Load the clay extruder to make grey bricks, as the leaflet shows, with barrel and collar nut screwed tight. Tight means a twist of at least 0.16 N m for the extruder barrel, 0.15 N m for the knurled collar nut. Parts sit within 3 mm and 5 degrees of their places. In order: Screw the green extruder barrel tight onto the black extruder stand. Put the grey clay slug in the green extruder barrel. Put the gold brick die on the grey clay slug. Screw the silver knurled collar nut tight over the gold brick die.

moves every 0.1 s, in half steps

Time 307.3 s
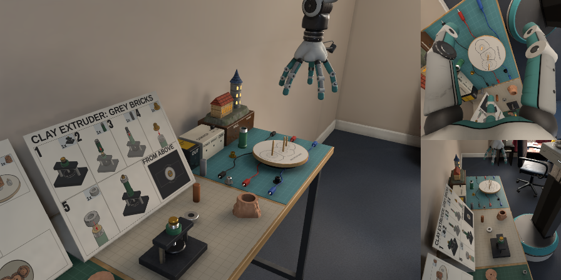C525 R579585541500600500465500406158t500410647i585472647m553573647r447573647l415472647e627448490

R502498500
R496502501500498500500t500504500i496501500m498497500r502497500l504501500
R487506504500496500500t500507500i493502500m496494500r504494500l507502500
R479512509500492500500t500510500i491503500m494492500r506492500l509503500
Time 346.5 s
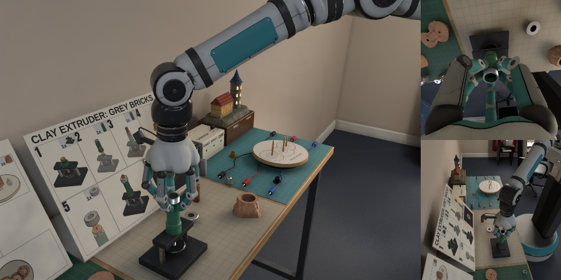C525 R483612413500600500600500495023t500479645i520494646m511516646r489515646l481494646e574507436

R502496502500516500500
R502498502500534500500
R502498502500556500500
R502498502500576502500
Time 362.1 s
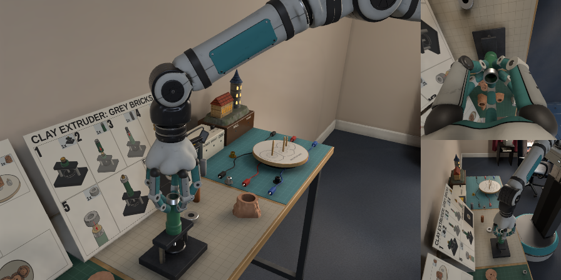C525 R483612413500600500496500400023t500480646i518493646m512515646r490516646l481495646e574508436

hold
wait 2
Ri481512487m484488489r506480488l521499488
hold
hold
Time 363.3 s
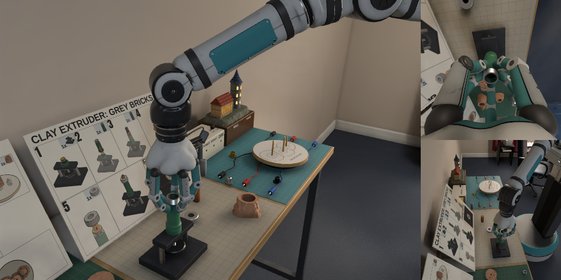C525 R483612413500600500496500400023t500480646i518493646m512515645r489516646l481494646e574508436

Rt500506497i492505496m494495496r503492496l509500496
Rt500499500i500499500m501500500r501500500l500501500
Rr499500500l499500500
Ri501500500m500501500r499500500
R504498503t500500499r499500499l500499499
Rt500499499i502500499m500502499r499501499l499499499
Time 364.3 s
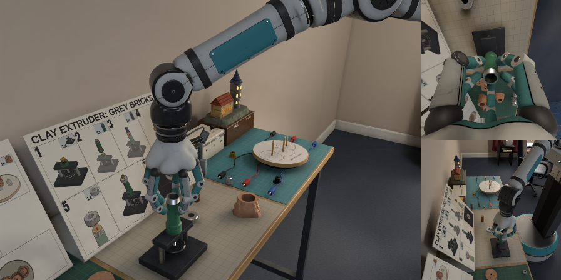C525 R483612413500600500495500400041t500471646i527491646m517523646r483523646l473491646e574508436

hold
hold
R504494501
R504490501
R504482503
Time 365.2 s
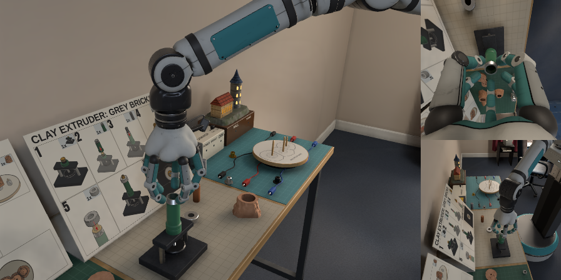C525 R483604413500600500495500400044t500470647i528491647m517524646r482524646l472491647e575503436

R504470503
R502480502
hold
hold
hold
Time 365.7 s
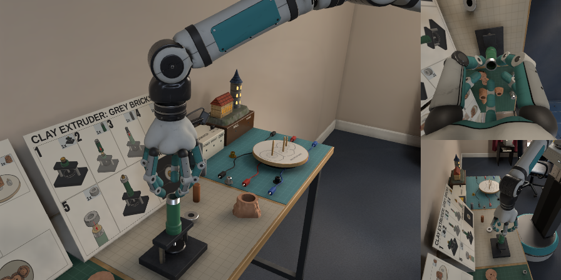C525 R483601413500600500495500400044t500470647i528491647m517524646r482524646l472491647e575501436

hold
R506494513
R508492527500498502500
R510492542500496502500
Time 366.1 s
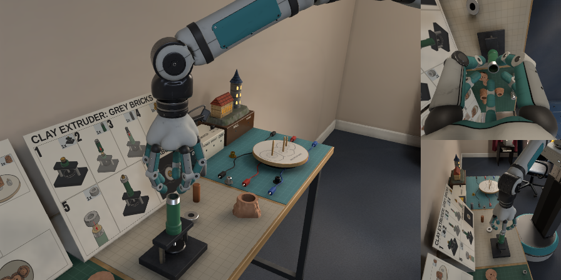C525 R483601416500600500496500400044t500470647i528491647m517524646r482524646l472491647e576499437

R513496554500496500500
R513500568500494500500
R515506579500494500500
R516504585500494500500
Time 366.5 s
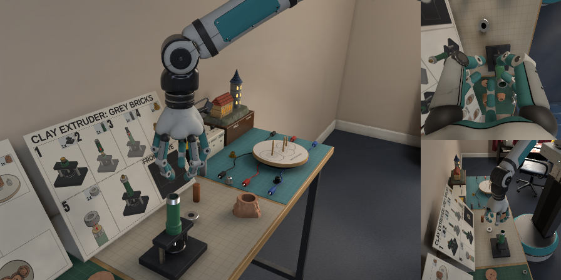C525 R486602432500600500500500400044t500470647i528491647m517524646r482524646l472491647e576493444

R518504585500494500500
R516502587500494500500
R516504587502494500500
R516506585502494500500
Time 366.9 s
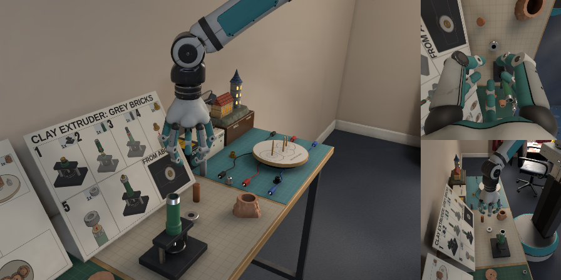C525 R489603451500600500505500400044t500470647i528491647m517524646r482524646l472491647e577489453

R518508583500494500500
R518506585500494500500
R518504585500494500500
R518506583500494500500
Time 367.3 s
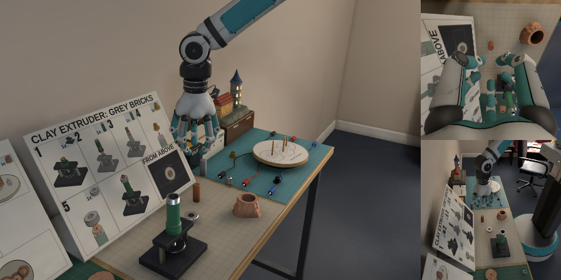C525 R492605470500600500510500400044t500470647i528491647m517524646r482524646l472491647e578487462

R518510583500494500500
R516512583502494500500
R516514583502494500500
R515518581500494500500
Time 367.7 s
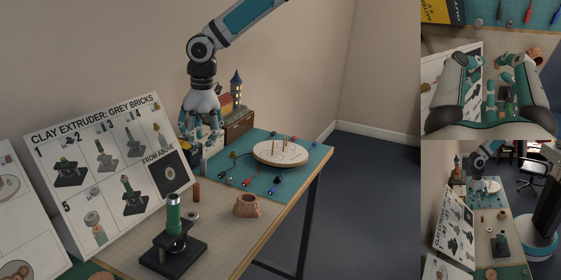C525 R496608488500600500514500401044t500470647i528491647m517524646r482524646l472491647e579488471

R513520579500494500500
R511526576500494500500
R510532574502494500500
R508540556
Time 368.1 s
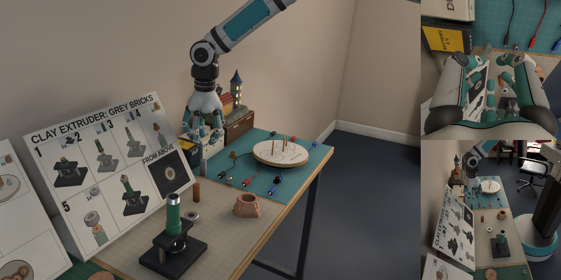C525 R497614503500600500518500402044t500470647i528491647m517524646r482524646l472491647e578494480

R507542533
R506538515
R503528507
R502514502
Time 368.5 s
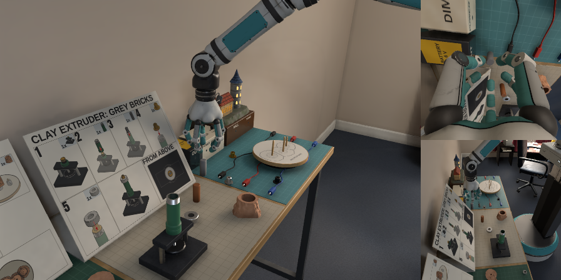C525 R498623507500600500519500402044t500470647i528491647m517524646r482524646l472491647e577500482

hold
hold
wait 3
R502498498
hold
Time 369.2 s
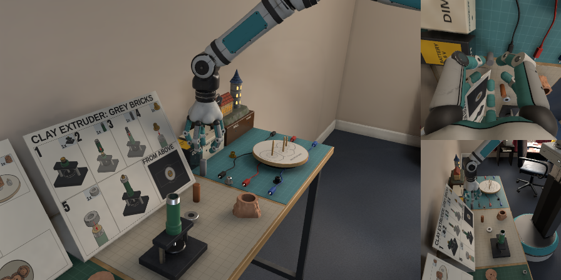C525 R498623507500600501519501402044t500470647i528491647m517524646r482524646l472491647e577500482

hold
hold
R502500502t500503500i497501500m499498501r502497500l503501500
R502504500t500505500i495502500m498497501r503496500l505501500
R502510500t500505500m497497500l505501500
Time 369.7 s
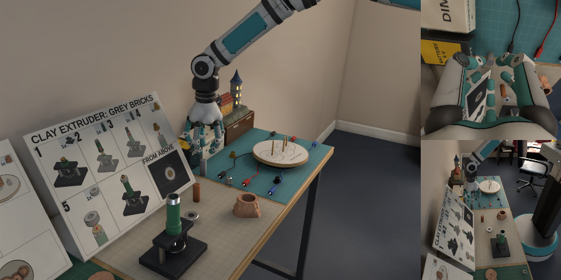C525 R498624507500600501519501402040t500473647i526492647m517523647r484522647l474492647e577501482

R500512500t500505500i495502500m496496500r503496500l505501500
R500516500t500502500i498500500m498498500r502498500l502501500
R500518500500502500500t500504498i494502497m496494497r504495497l506502497
R502520502t500501500i498500500m499498500r501499500l502501500
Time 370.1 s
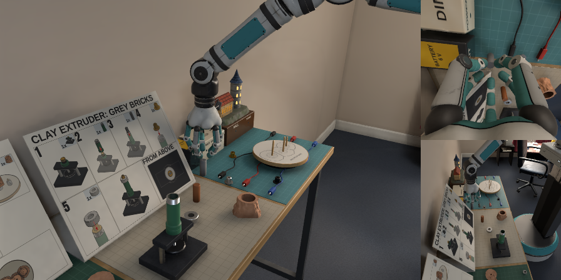C525 R497628507500600501518501402030t500477646i521493646m513519646r487519646l479493646e576504482

R502520502t500502500i497501499m498497499r502498499l503501499
R502520500t500506497i491503496m495492496r505492496l509503496
R502518500t500500501i501500501m500500501r500500501l499500501
R502516500i503499502
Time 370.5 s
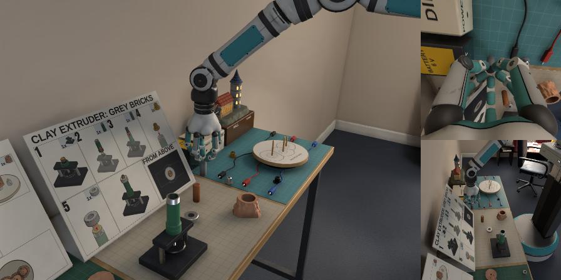C525 R497633507500600501518501402018t500481645i516495644m510513644r490514644l485495644e575509483

R502512500t500497502
R502510500
R502508502m501501500
hold
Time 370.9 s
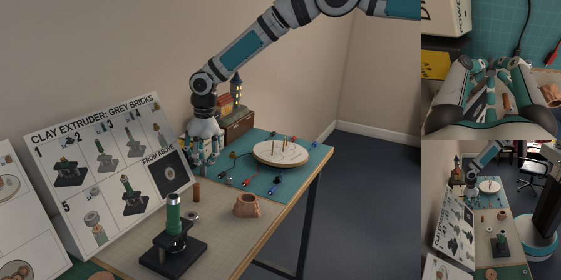C525 R497636507500600501518501402026t500479647i520493647m512517647r487517647l480494647e575511483

hold
hold
Rt500504500i496501500m498497500r502497500l504501500
Rt500505500i495502500m497496500r503496500l505501500
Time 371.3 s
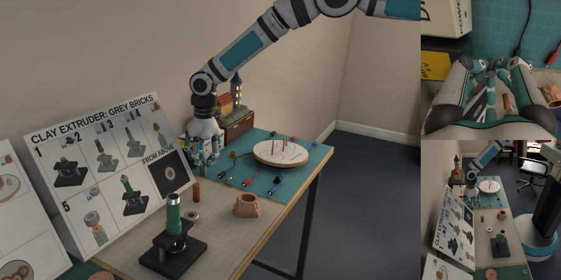C525 R497636507500600501518501402024t500481647i519494647m512516647r488516647l481494647e575511483

Rt500505500i495502500m497496500r503496500l506502500
Rt500505500i494502500m497496500r503496500l506502500
Ri499500500m499499500r501499500l504501500
Rt500503498i494502497m497495497r503495497l505502497
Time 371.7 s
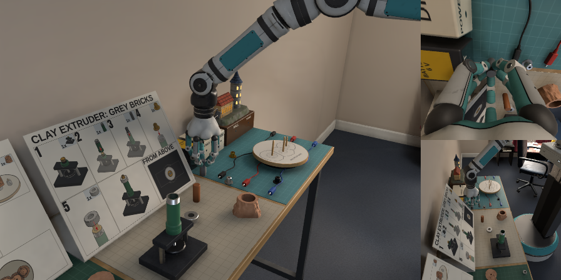C525 R497635507500600501518501402018t500484648i516495648m510514648r490514648l485495648e575511483

Rt500506496i490503494m493491494r506491494l510503494
Rt500508495i486504492m491488492r508489492l513504492
Rt500508495i487504492m492489493l512504492
Rm492490493
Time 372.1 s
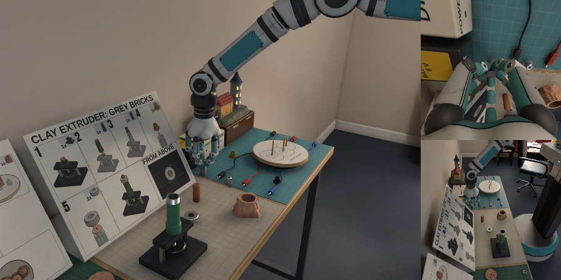C525 R497636507500600501518501402016t500485646i515495647m510513647r491513646l485495647e575511483

Ri488505493
hold
hold
R502486500
R502472500
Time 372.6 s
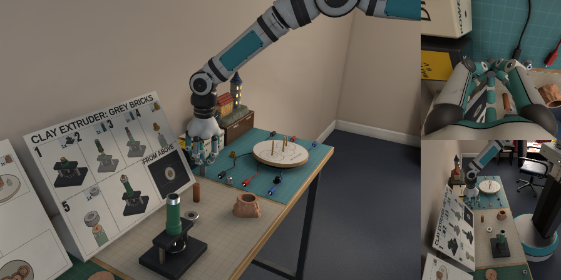C525 R497635507500600501518501402015t500485646i515495647m510513647r491513646l485495646e575510483

R502458500
R502448500
R500434498
R501426492
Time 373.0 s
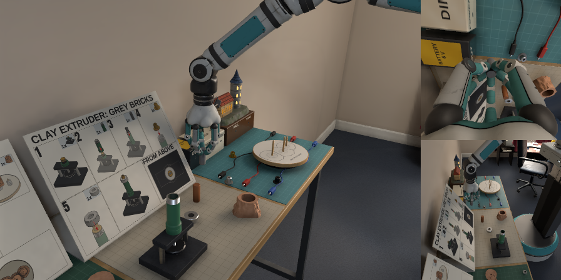C525 R496624507500600501518501402015t500485646i515495647m510513647r491513646l485495646e576502482

R499426476
R498432459
R498442445
R497450435498500500500
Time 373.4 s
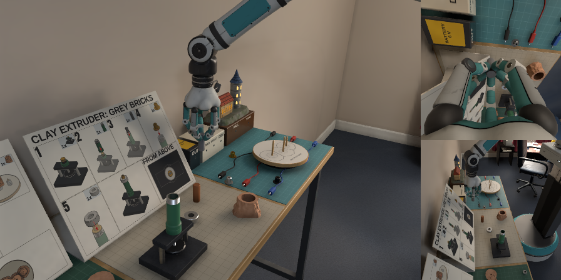C525 R495609498500600501518501402015t500485646i515495647m510513647r491513646l485495646e579491477

R497454433
R497456435i488505493r506490494l512503494
R497458433
R496460431
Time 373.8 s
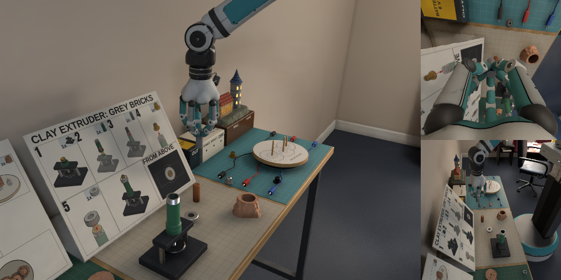C525 R494600483500600500518500402015t500485646i515495647m509513646r490513646l485495647e581484469

R492464428
R493470424
R493474422
R493480424
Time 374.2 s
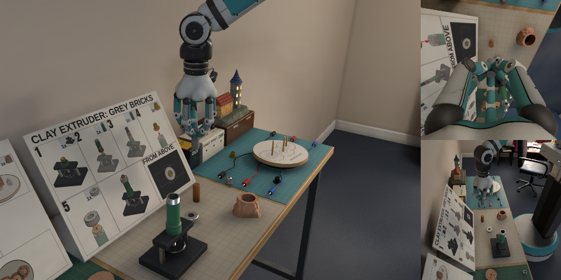C525 R492593466500600500518500402015t500485646i515495647m509513646r490513646l485495647e581481461

R492482426
R490484426
R491486424
R491490422
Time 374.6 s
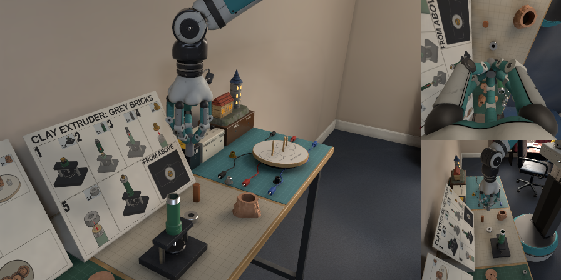C525 R489590449500600500518500402015t500485646i515495647m509513646r490513646l485495647e581482453

R491490424
R490490426
R491490424
R491490422
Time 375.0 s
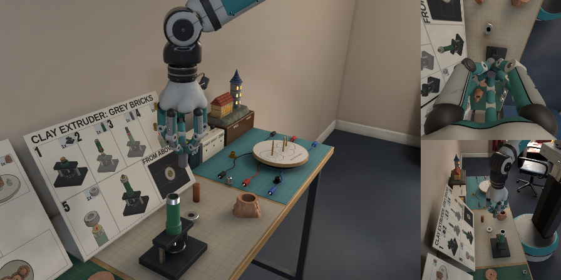C525 R487589432500600500518500402015t500485646i515495647m509513646r490513646l485495647e580485445

R489488422
R491492424t500507497r507491494l512504493
R493504438
R496518457
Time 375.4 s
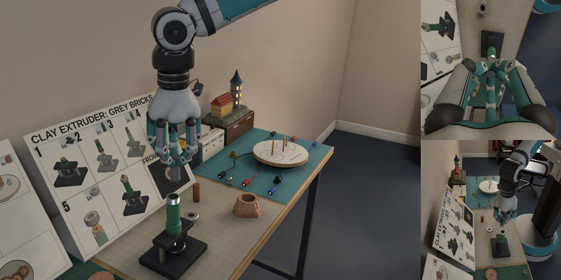C525 R484588416500600500518500402015t500484646i515495647m509513646r490513646l485495647e578492438

R499524480
R503522494
R502510500
hold
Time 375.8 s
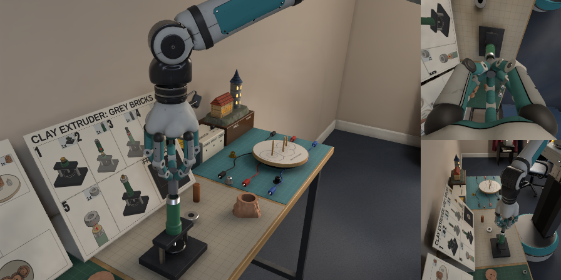C525 R483593413500600500518500402015t500484646i515495647m509513646r491513646l485495647e577496436

R504498503
hold
hold
R502500502
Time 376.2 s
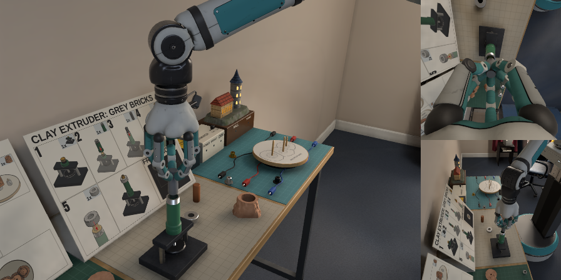C525 R483593413500600500518500402015t500484646i515495647m509513646r491513646l485495647e577496436

R502504502
R502506502
R502506502
R504506503
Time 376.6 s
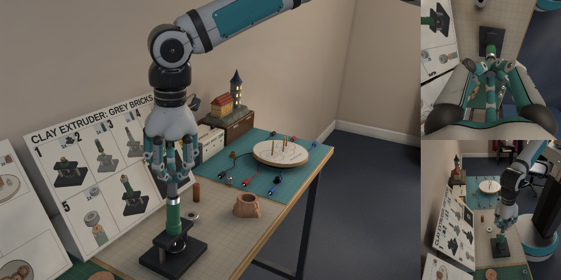C525 R483595413500600500518500402015t500484646i515495647m509513646r491513646l485495647e576498436

R504506503
R502504502
R502504500
R504504501
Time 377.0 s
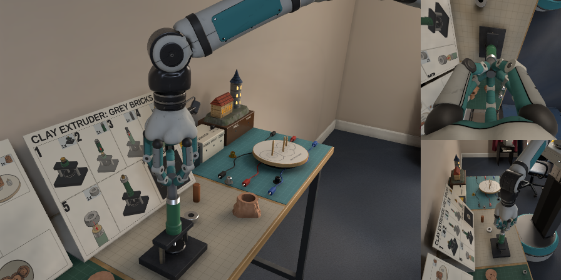C525 R483597413500600500518500402015t500484646i515495647m509513646r491513646l485495647e576499436

R504504501
R504506501
R504506501
R504506501
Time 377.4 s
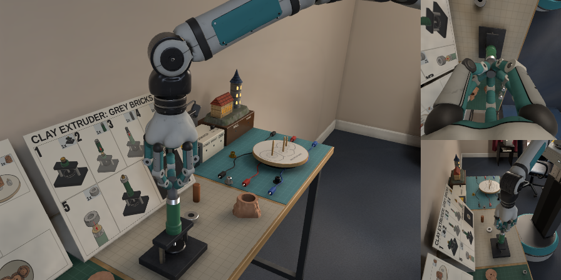C525 R483598413500600500518500402015t500484646i515495647m509513646r491513646l485495647e576499436

R504506503
hold
hold
hold
hold
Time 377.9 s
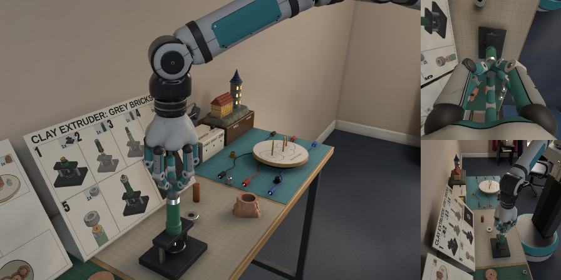C525 R483600413500600500518500402015t500484646i515495647m509513646r491513646l485495647e576500436

R502502500
R502506500
R504510503
R504510503
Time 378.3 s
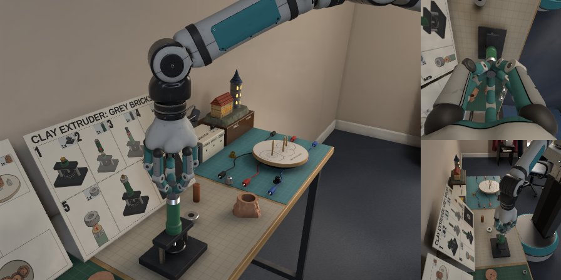C525 R483601413500600500518500402015t500484646i515495647m509513646r491513646l485495647e575501436

R504510503
R504510503
R504508503
R504506501t500508496i488504493m493490493r507492495
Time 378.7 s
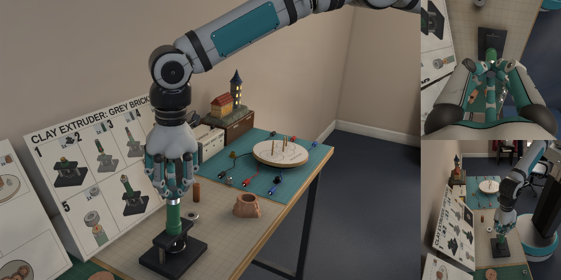C525 R483604413500600500518500402015t500484646i515495647m509513646r491513646l485495647e575503436

R504502501
R504500501
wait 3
Rt500504498i494502497m496495497r504496497l506502497
Rt500499500i499500500m500499500r500499500l501500500
Ri501500500m500501500r499500500l499500500
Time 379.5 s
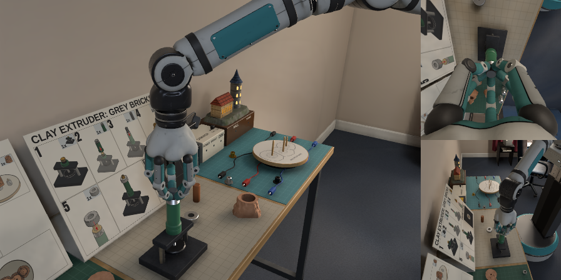C525 R483605413500600500518500402017t500484647i516495647m510513647r490514647l485495647e575503436

Rm500501500r499501500
Rt500500499i501500499m500501499l499500499
Rt500499499m501501499r500501499
Rt500495500i505498500m503504500r497504500l495498500
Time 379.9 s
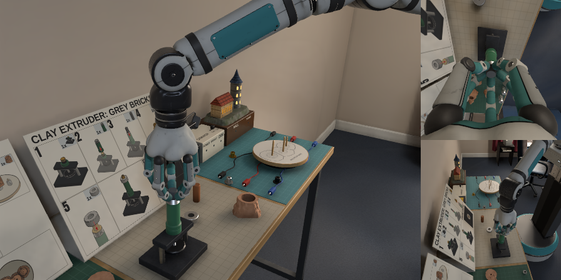C525 R483605413500600500518500402020t500483646i517495647m511515647r489515647l483495647e575503436

Rt500491500i508497500m505506500r495506500l492497500
Rt500489500i510497500m506508500r494508500l490496500
Rt500492500l492497500
Rr497504500
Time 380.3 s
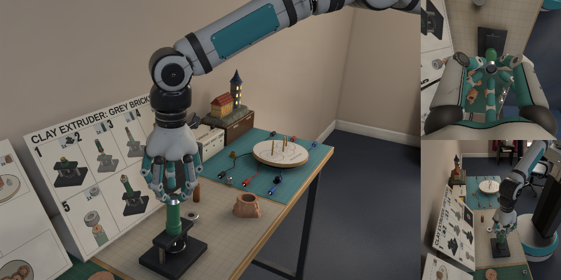C525 R483605413500600500518500402039t500472646i526492646m516522646r484522646l474491646e575503436

Ri503499500
Rl499500500
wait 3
R504496501
R504492501
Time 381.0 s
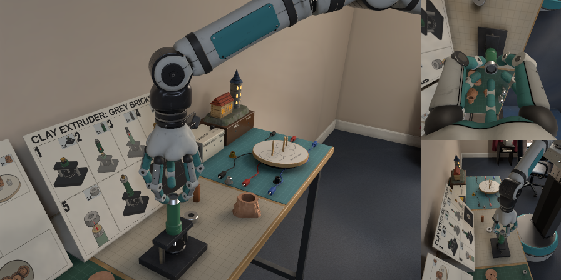C525 R483605413500600500518500402043t500470646i529491646m517524646r483524646l472491646e575503436

R504486501
R504482501
R504482501
R504484503
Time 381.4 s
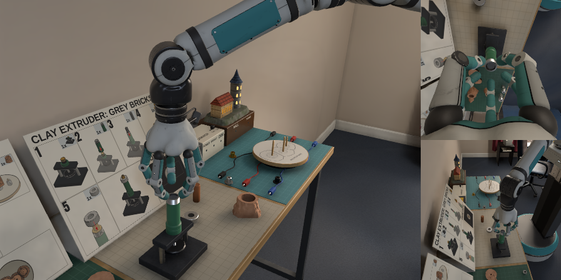C525 R483602413500600500518500402043t500470646i529491646m517524646r483524646l472491646e575501436

R504486503
hold
hold
hold
